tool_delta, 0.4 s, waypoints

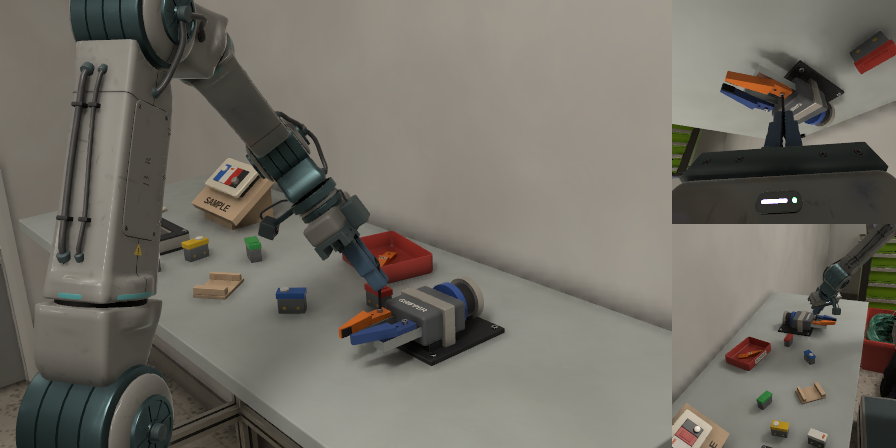R 27 443 1043, 55 83 -12, 21 0 98, 3. Camera 550, -2 33 95, 100 7 0

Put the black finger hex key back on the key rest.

R502500501502502505497
